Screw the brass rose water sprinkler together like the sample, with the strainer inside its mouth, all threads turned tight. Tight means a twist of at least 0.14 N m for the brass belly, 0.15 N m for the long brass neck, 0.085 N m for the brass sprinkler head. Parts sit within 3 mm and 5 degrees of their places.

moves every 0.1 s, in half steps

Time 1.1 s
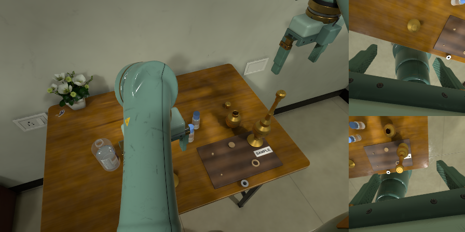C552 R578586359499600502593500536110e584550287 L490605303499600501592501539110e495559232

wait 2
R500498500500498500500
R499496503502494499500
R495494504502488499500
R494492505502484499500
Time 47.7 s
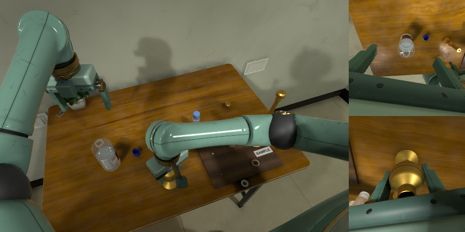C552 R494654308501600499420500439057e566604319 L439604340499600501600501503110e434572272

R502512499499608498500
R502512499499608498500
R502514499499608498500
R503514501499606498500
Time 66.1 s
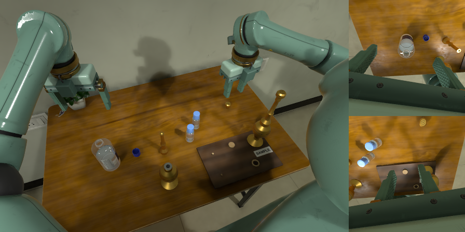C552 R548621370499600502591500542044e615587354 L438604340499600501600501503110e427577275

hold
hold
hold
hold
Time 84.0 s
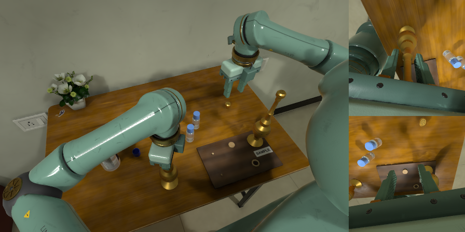C552 R548621370499600502591500542044e615587354 L495627310499600499519501598032e433596279

L500498500500494500500
L500498500500458500500
L500498500500418500500
L500498500500398500500
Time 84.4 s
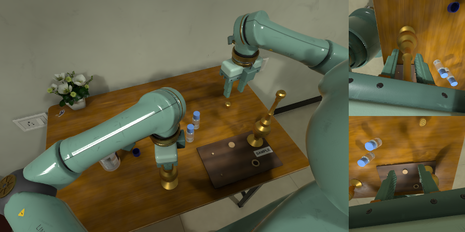C552 R548621370499600502591500542044e615587354 L495626311499600499489501599032e432592279

L500500500500396500500e490468498
L502500499500394500500
L502498499500394500500
L500498500500394500500
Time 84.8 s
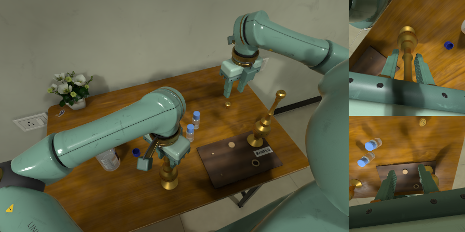C552 R548621370499600502591500542044e615587354 L495627311500600498423501563032e430584279

L499498498502396499500
L499498498502396499500e496472495
L502498499500396500500
L502500499500394500500
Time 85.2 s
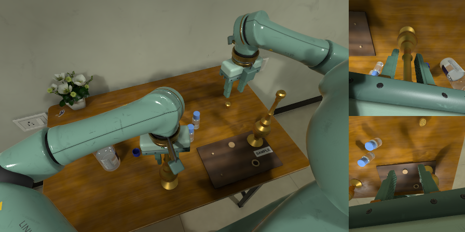C552 R548621370499600502591500542044e615587354 L494627312501600499402501481032e429577278

L502500499500394500500
L500498500500396500500
L499498498500396500500
L499498498500394500500
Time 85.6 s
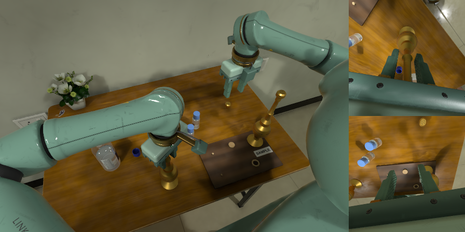C552 R548621370499600502591500542044e615587354 L493627312501600500443501418032e429569278

L500498500500396500500
L500498500500396500500
L502498499500394500500
L501498497500394500500
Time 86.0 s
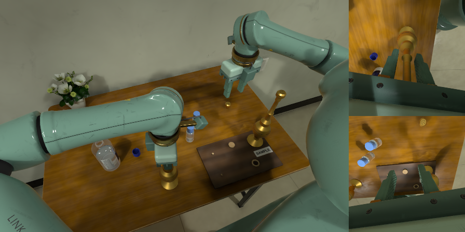C552 R548621370499600502591500542044e615587354 L493627311501600501518501402032e430562278

L501498497500394500500
L499498498500396500500
L500498500500402500500
L500498500500438500500
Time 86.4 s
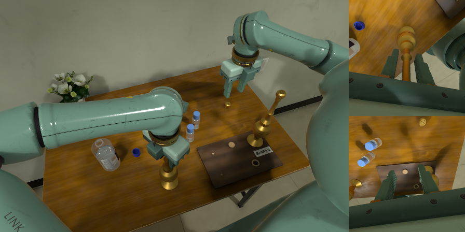C552 R548621370499600502591500542044e615587354 L493626311499600502578501438032e432554277

L500498500500478500500
hold
L501500497500500500468
hold
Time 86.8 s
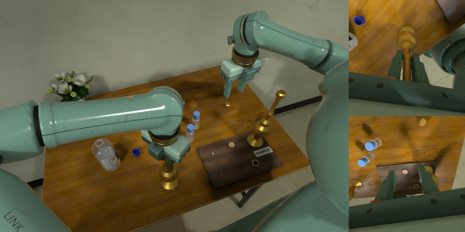C552 R548621370499600502591500542044e615587354 L493626311499600502581501441018e433553277

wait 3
L500506500
L500510500500508500500
L502512499500542500500e491532504
L500514500500580500500e489546505
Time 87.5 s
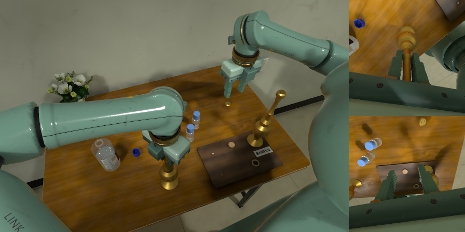C552 R548621370499600502591500542044e615587354 L493626311500600502573502432018e432555278

L499514498499600498500e487546501
L499514498500604500500
L500514500500604500500
L500514500498604501500
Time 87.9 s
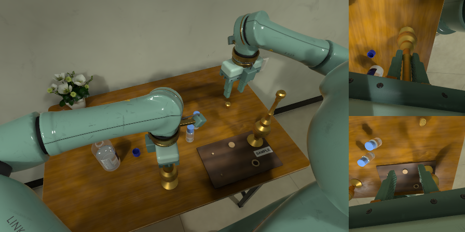C552 R548621370499600502591500542044e615587354 L493627311501600502517502401018e430563278

L500516500500604500500
L500516500500604500500
L497516499500604500500
L497516499500604500500
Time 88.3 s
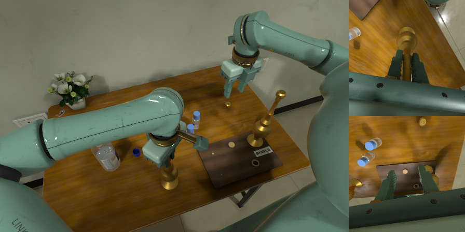C552 R548621370499600502591500542044e615587354 L493627312502600500445501417018e429569278

L499516498500604500500
L500518500500604500500
L500518500500604500500
L499518498500604500500
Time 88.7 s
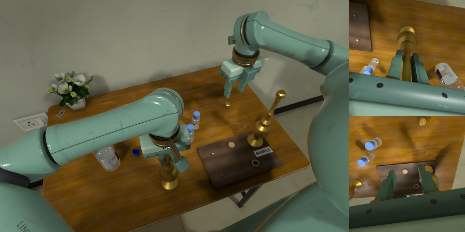C552 R548621370499600502591500542044e615587354 L494627312502600500401501486018e429576278

L500518500498606501500
L500520500498604501500e505552502
L500520500500604500500e506556499
L499520498500600500500e506552499
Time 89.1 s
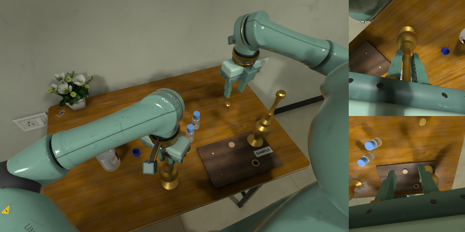C552 R548621370499600502591500542044e615587354 L495627311501600499419501559018e430584278

L500518500498588501500e507544501
L502518499498578501500
L502518499498572501500
L499518498500564500500
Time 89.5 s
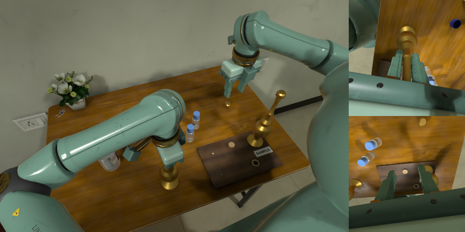C552 R548621370499600502591500542044e615587354 L495628311499600499465501594018e431590279

L501516497500542500500
hold
L499512498498504501500
hold
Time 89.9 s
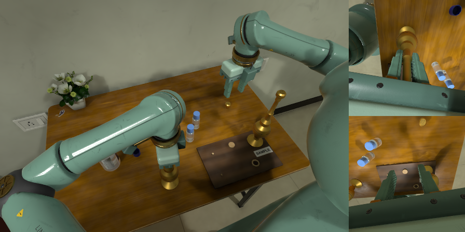C552 R548621370499600502591500542044e615587354 L495628311499600499483501598018e431592279

hold
L501520497
L501524497498504501500
L498526496498522501500
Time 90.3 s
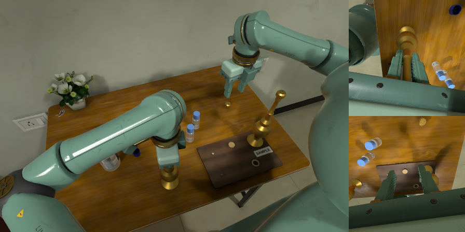C552 R548621370499600502591500542044e615587354 L495628311499600499483501599018e431592279

L498526496498544501500
L499526498498554501500
L499526498498554501500
L497526497498534501500
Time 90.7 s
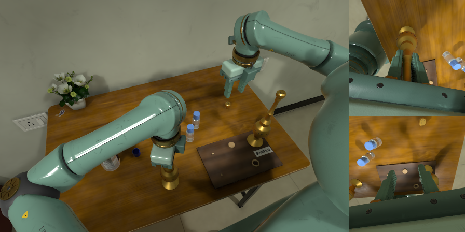C552 R548621370499600502591500542044e615587354 L495628311499600499516501599018e432594279

L497526497500514500500
hold
L497526499498504501500
hold
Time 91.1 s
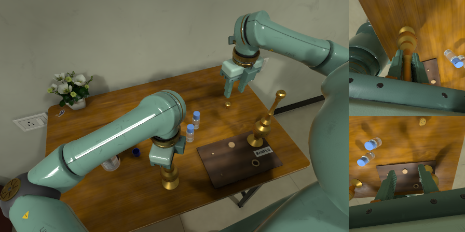C552 R548621370499600502591500542044e615587354 L495628311499600499522501598018e432595279

hold
R502520514500500500504 L497514497
R507542530 L497502497498502501526
R513564547500500500497 L499500498
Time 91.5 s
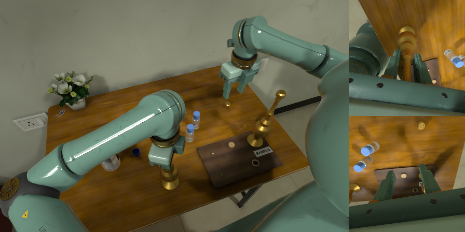C552 R549625373499600502591500542048e615591354 L495628310499600499522501597026e432595279

R519576560e494568483 L499496498
R522586567e488576479 L500476500
R522588567e485570476 L500452500
R522588558 L502422499500496500500
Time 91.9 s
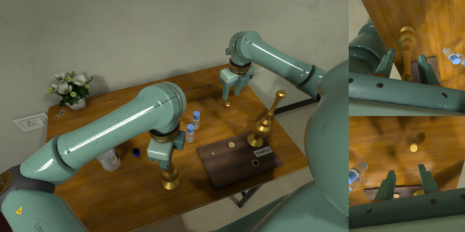C552 R553645388499600501591501542045e613605350 L495621310499600499522501597044e432590280

R518580544 L501402497500492500500
R513564529 L497406497500484500500
R508546518 L487420501500478500500
R502522508 L459444508500474500500
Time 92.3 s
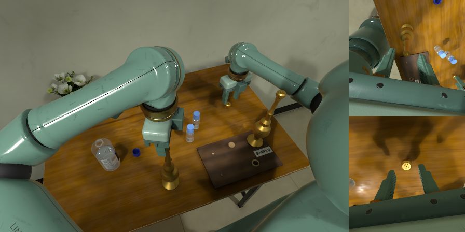C552 R556657394499600501591501542045e611613346 L493602311499600499510501600044e431571280

R499506503502500499500 L429464513500474500500
L403486514500472500500
L390500515500472500500
L385510518498472501500
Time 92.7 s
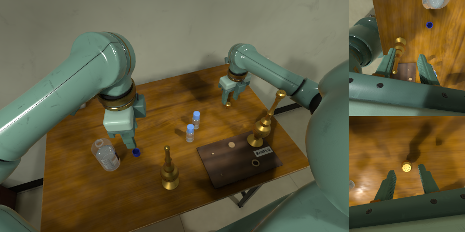C552 R556657394499600502591500542045e610613346 L472600314500600499489501599044e423569268

L381514519499472503500
L385516518501472502500
L388514516501472502500
L393512516501474502500
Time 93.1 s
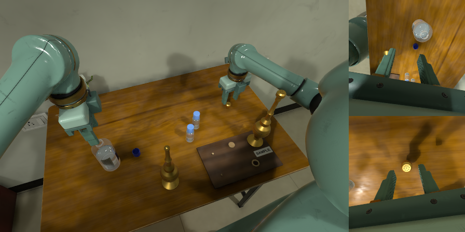C552 R556657394499600502591500542045e611613346 L448603318500600498469502595044e418573258

L403508514501478502500
L427506509501484502500
L450504505501490502500
L475500503
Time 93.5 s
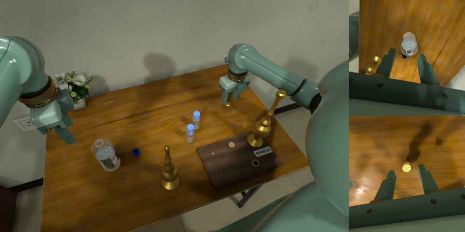C552 R556657394499600502591500542045e611613346 L434604320500600498459502591044e417575254

L492500502501498502500
L500500500
hold
hold
hold
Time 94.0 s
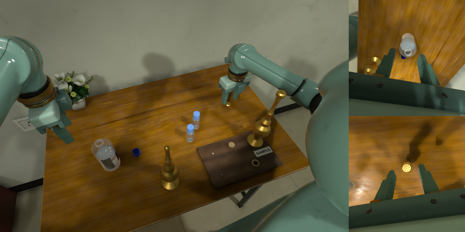C552 R556657394499600502591500542045e611613346 L433604320500600499459501591044e417575254

R499512498
R499524498
R500528500
R501526502
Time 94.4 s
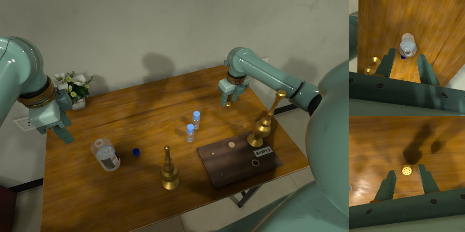C552 R555661394499600502591500542045e610615345 L433604320500600499459501591044e417575254

R499524498
R501520497
R501512497
hold
